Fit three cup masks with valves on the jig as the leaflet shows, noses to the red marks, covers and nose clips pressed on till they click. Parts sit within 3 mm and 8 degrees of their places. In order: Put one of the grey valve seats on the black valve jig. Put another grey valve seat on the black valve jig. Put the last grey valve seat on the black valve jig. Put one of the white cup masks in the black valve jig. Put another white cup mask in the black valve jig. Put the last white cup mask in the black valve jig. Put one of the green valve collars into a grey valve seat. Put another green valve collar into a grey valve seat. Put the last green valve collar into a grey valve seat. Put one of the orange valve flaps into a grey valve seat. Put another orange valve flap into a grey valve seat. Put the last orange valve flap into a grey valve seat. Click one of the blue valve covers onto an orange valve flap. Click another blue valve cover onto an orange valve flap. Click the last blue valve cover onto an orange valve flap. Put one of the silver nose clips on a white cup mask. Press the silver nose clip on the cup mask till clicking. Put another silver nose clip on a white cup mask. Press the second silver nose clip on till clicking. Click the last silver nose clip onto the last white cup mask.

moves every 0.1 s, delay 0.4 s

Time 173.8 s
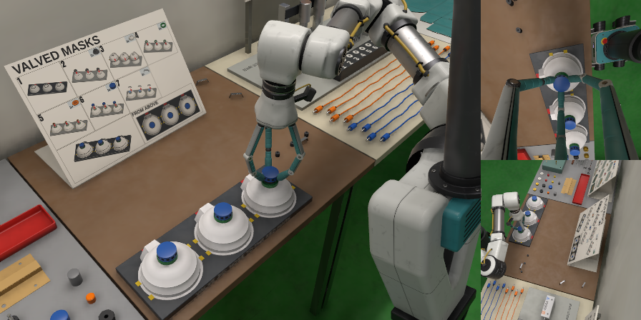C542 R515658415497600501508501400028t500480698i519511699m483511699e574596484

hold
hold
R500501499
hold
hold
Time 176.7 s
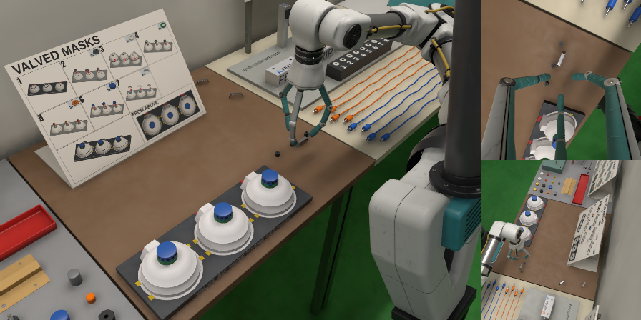C542 R536665457499600499561500421051t500468700i528516699m472516699e617613491

hold
hold
R499500498t500503500i498499500m502499500
R500502498t500509500i493496500m507496500
R500505498t500513500i490494500m510494500
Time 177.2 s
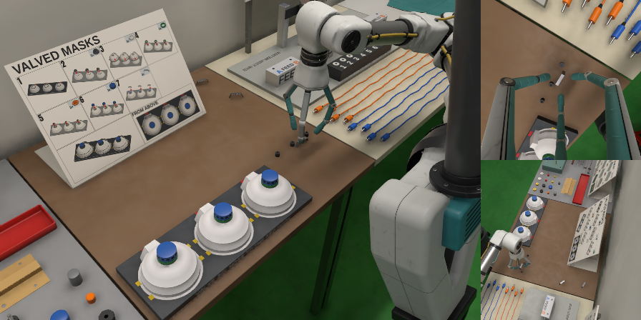C542 R540671466500600500568500427051t500468700i528516699m472516699e626618490

R500507499t500513500i490494500m510494500e504501499
R500507499t500506500i491495500m509495500
R500506499t500504500i496498500m504498500
R500504498m501500500
R500503498t500507498i494497498m506497498
Rt500500499i499499500m501499500
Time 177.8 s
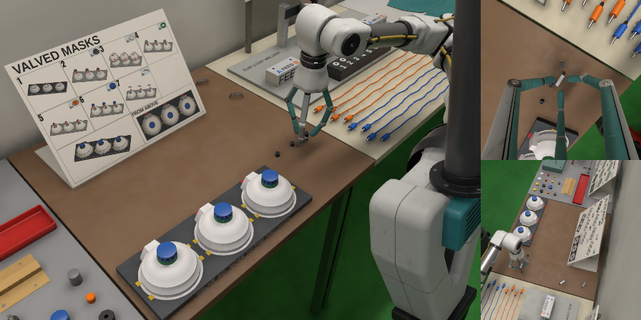C542 R540672465500600500568500427027t500482700i518510699m482510699e626618490

hold
Rt500497501
hold
hold
Rt500504500i496498500m504498500
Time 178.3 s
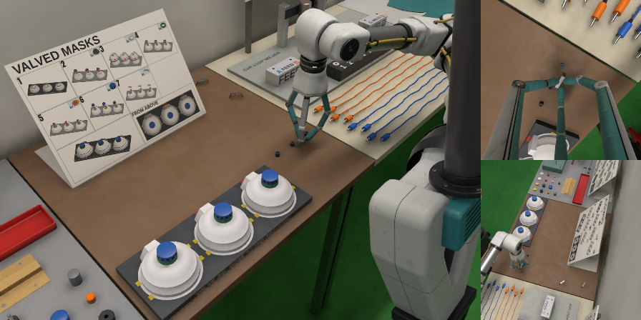C542 R540675465500600500568500427011t500489698i510506698m489506698e627619490

Rt500505500
Rt500505500i496498500
Rt500505500i496498500m504498500
Rt500505500i496498500
Rt500505500i496497500m504498500
Rt500504500i501500500m504497500
Rt500501500m504496500
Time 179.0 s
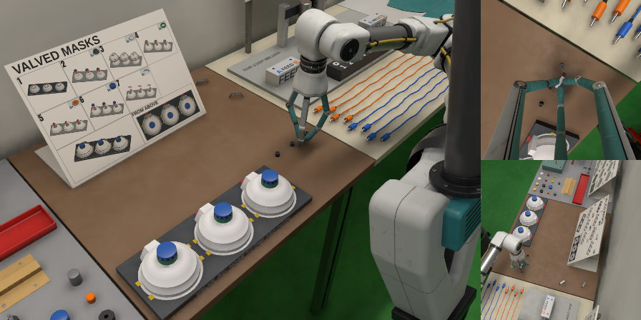C542 R540675465500600500568500427007t500491699i509505699m491505699e627619490

Rt500504498i495496498m504496498
Rt500508497i489493496m509493495
Rt500508497
hold
R500497499
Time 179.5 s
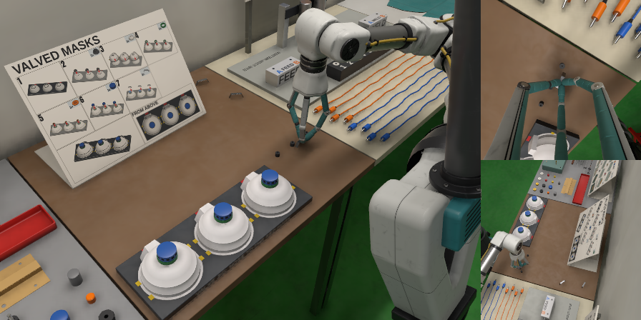C542 R540675465500600500568500427002t500494700i507505700m494505701e627619490

R500492499
R497484495
R491476488
R481474476
R470476463500499500500
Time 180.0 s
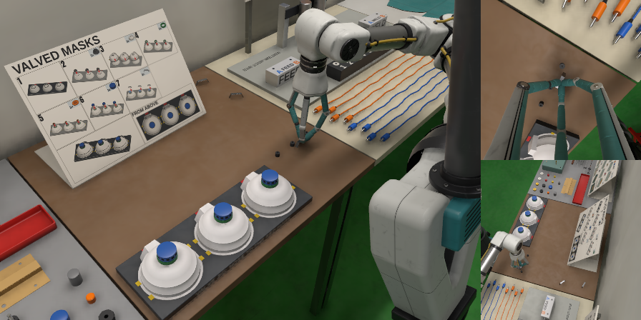C542 R540675465500600500568500427000t500494700i505505700m495505700e627619490

R462481453e443486505
R457484448500498500500e435486502
R456487446e433486498
R456488445500498500500e433485494
R457490446e438475489
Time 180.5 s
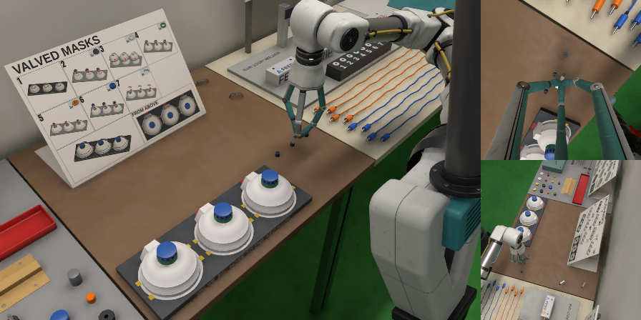C542 R535667459500600500568500427000t500494700i505505700m495504700e618615491

R458491447500498500500e441473485
R464494455e451480485
R473501466
R484506479
R493508490
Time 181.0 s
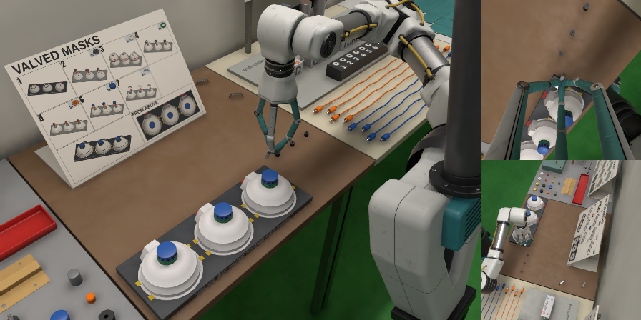C542 R517661437500600501570500429000t500494700i505505700m495504700e588607490

R498509496
R500509498
R500508499
R500506499
R500504499
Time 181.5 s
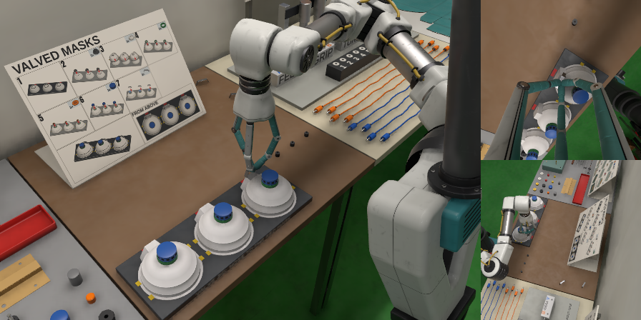C542 R506662424501600501571500429000t500494700i505505700m495504700e573602484

hold
hold
hold
Rm508494496
R500498498t500505498i495495497m504496497
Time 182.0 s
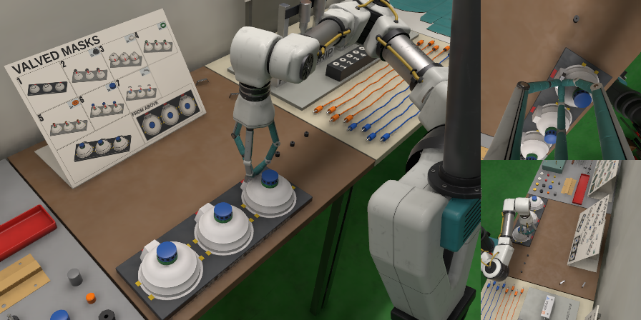C542 R506665424500600500571500429000t500494700i505505700m495504700e573605485

R500497498t500498499i501499499m499499499
R500496498t500494500i506501500m495502500
R500495499t500494500m495502500
R500494499i504502501
R500493499
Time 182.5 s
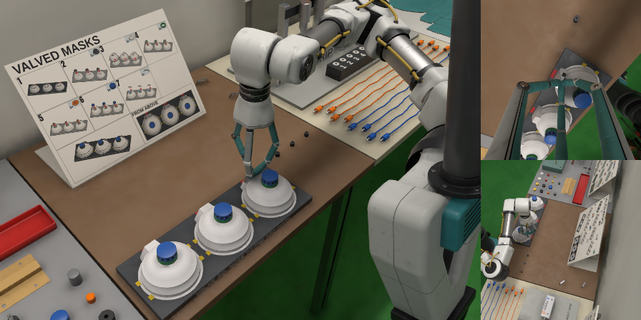C542 R506666424500600500571500429000t500494700i505505699m495504699e573605485

R500493498
R500494498
hold
hold
hold
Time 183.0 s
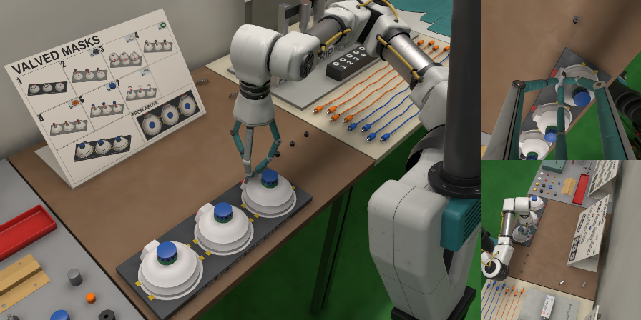C542 R506664424500600500571500429011t500488699i510506700m490506699e573604485

R497501502
R494504505
R494506505
R496507503
R499507500
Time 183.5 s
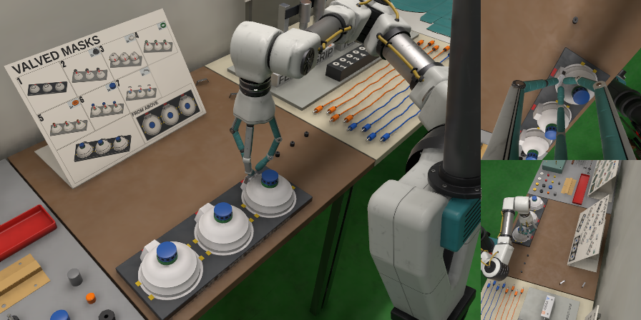C542 R506663424500600500571500429012t500488699i510506700m490506699e572603485

R500506499
R500505498
R500503498
hold
R500502498m499500501
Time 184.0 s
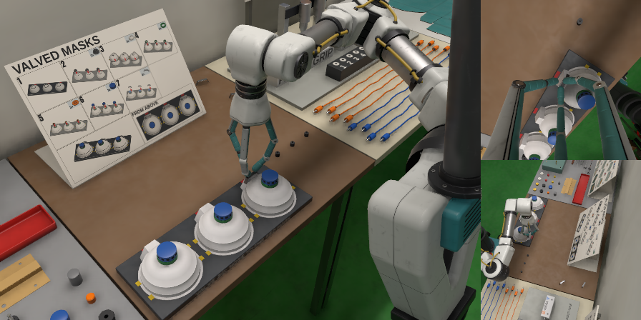C542 R505665425500600500571500429012t500488699i510506700m490506699e572605485

R501502498
R501501498i501501500m499501501
R501498498
R501493498
R502487496i501501501
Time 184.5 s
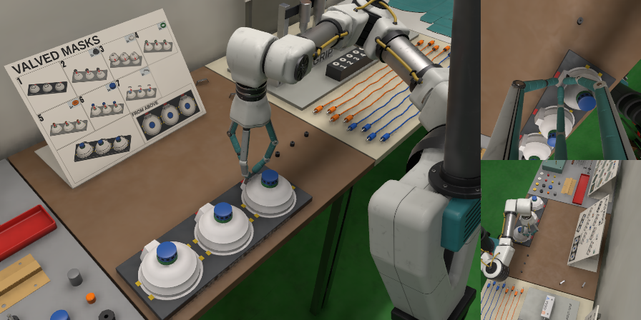C542 R505666425500600500571500429011t500488699i510506699m490506699e572606485

R504483494e503489499
R504486494
Ri499499500
hold
hold
R499500507t500498500i502501500m499501500
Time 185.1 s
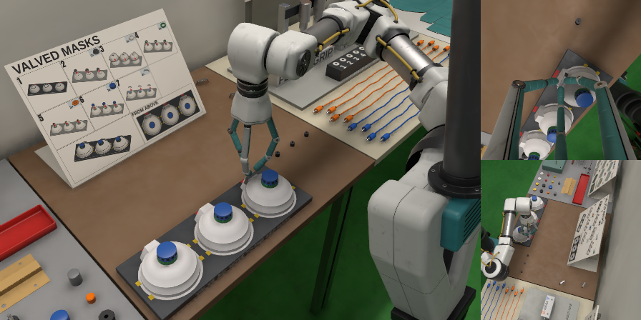C542 R505663425500600500571500429013t500488699i512507700m489506700e572604485

R498500517500501500500
R497501534500504500500
R496502547500507500500
R495503558500511500500
R495503563500513500500e529509509
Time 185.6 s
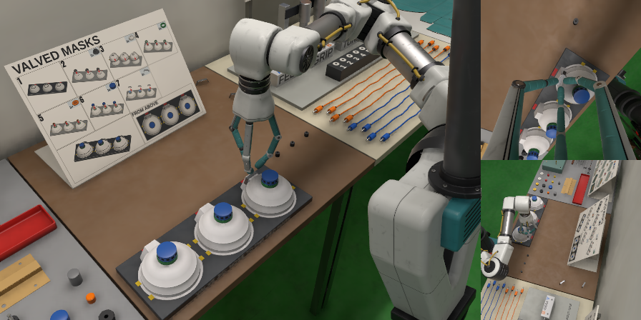C542 R506661424500600500571500429013t500487699i511506700m489507700e573602485

R494504565501515500500e526507507
R494503565501516500500
R494503565501516500500
R494503566501516500500
R494503566501516501500
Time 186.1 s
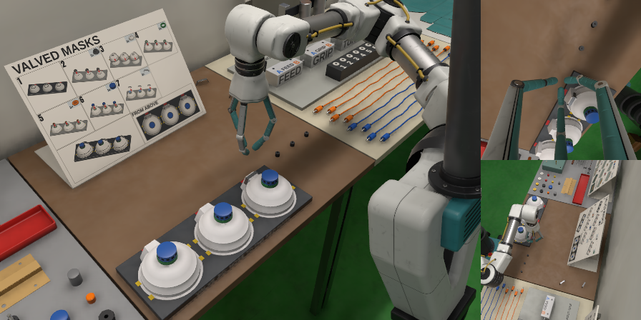C542 R504663444500600499563499422016t500486699i513507700m488507700e582606488

R495503565501516501500
R495503565501516501500e503503501
R495503565501516500500e498501500
R494503565501516500500
R494503564501515500500
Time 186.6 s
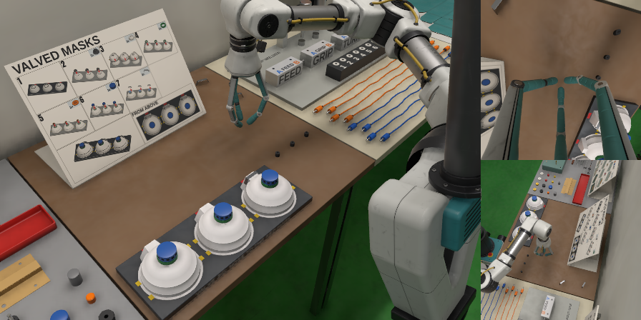C542 R501665472500600499543499410016t500486699i513507700m488507700e589609490

R494505562502514500500
R495506558502511500500
R496508545502507500500
R498509530
R499507515
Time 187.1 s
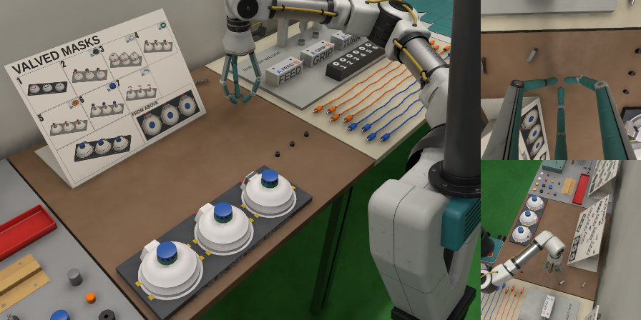C542 R498666501500600499521499402016t500486699i513507700m488507700e588610490

hold
hold
hold
hold
R500504498
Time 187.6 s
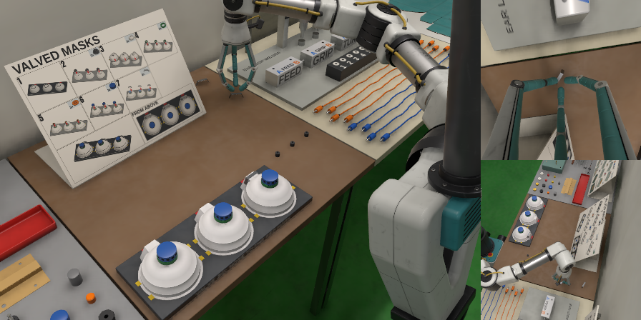C542 R496670519500600500511500401016t500486699i513507700m488507700e583612489

R500508498
R500510498
R500508499e499503500
R500504499
R500502499
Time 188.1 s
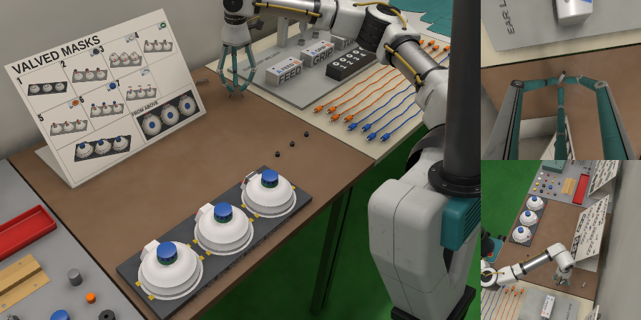C542 R496671519500600500511500401016t500486699i513507700m488507700e583612489

R500500498
hold
hold
hold
hold
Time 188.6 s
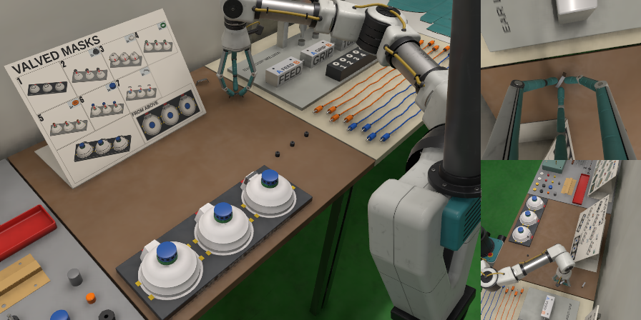C542 R496675520500600500511500401016t500486699i513507700m488507700e583613489

Rt500503500i497498500m503498500
Rt500505500i495497500m505497500
Rt500505500i495497500m505497500
Rt500505500i495497500m505497500
Rt500505500i495497500m505497500
Rt500505500i495497499
Rt500501500i497498499m503498499
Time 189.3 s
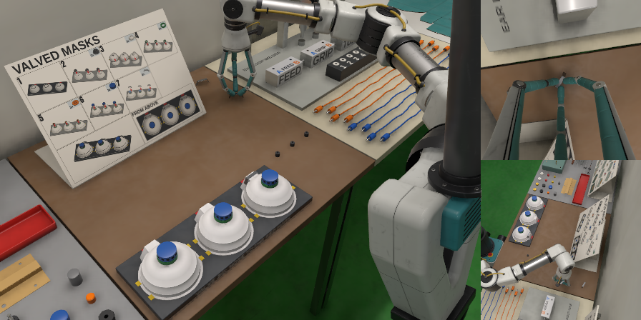C542 R496675519500600500511500401008t500490699i509505700m492505700e583613489

Rt500505498i492495496m508495496
Rt500507497i490494495m510493495
hold
hold
hold
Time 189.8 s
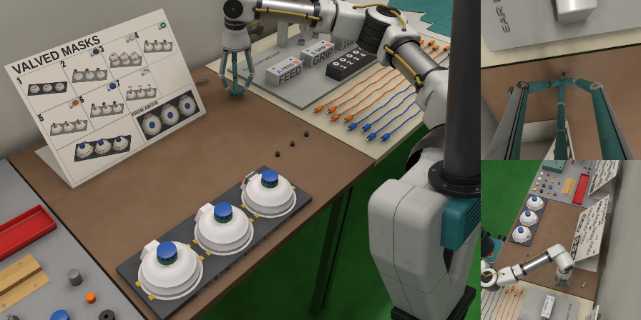C542 R496675519500600500511500401001t500493700i506504700m495504701e583613489

R500498499
R500494499
R500490496
R499488485
R497490470
R495492454500497500500
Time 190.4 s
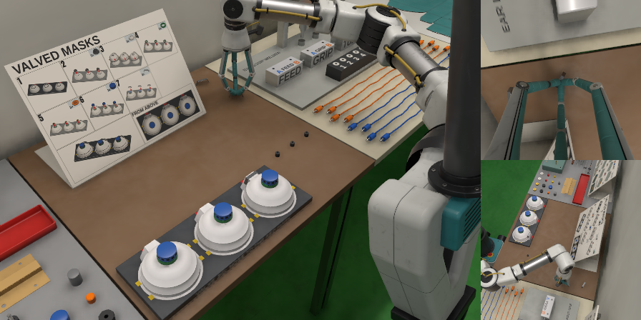C542 R496675520500600500511500401000t500493700i505503700m496503700e583613489

R493492443499494500500e503498500
R492492436499491500500e500497500
R492491434499489500500e497496499
R491492433500488500500e493497498
R491491434500488500500
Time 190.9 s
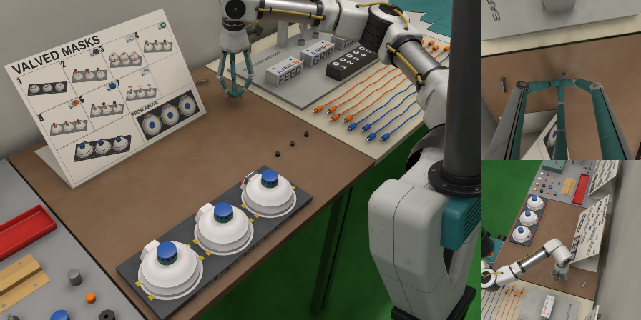C542 R495671510500600501512501401000t500493700i505503700m496503700e584612489

R491490433499488500500
R492491433499487500500
R492492434499487499500
R492491433500487500500e477494493
R491491433499488500500e475492491
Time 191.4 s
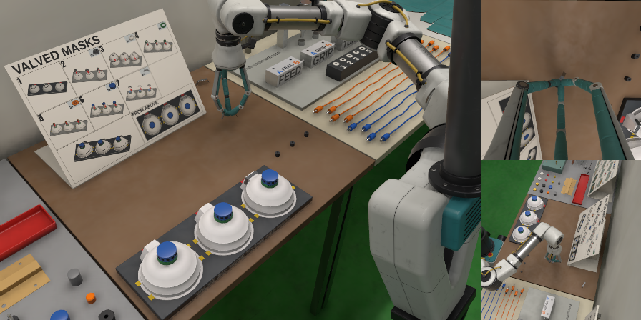C542 R492668482500600501528501404000t500493700i505503700m496503700e583610489

R491492433499488500500
R492492433499488500500
R492492434500487500500
R492491434500487500500
R491491434500487500500
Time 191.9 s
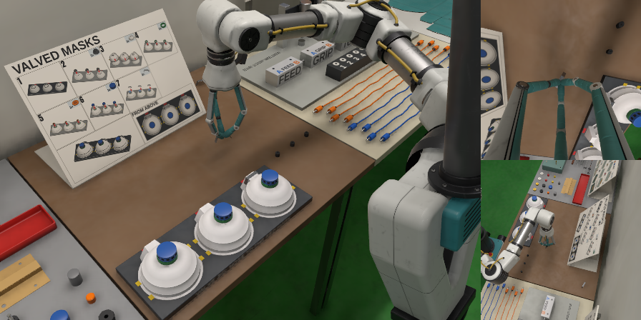C542 R488665454500600501545501411000t500493700i505503700m496503700e575607486

R491491433499488500500e464491479
R492492433499488499500
R492494436499490499500
R493496441500493500500
R494501453
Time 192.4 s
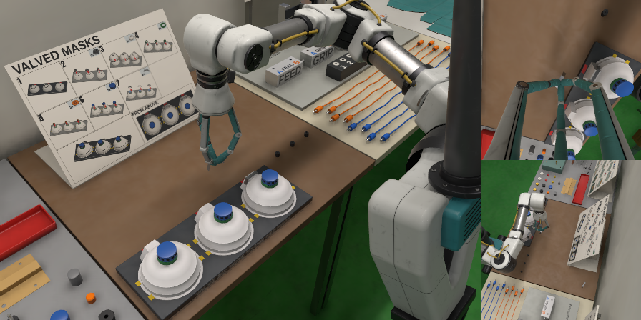C542 R485661427500600501561501421000t500493700i505503700m496503700e561604479

R496505467
R498508483499499500500
R500510492
R500509498
R500508499
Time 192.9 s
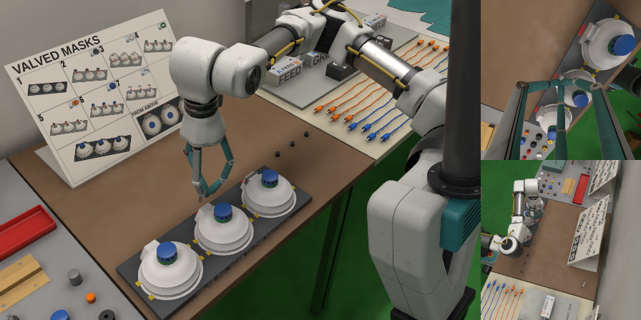C542 R482660402500600501570501428000t500493700i505503700m496503700e545601468

R500507499
R500506499
hold
hold
hold
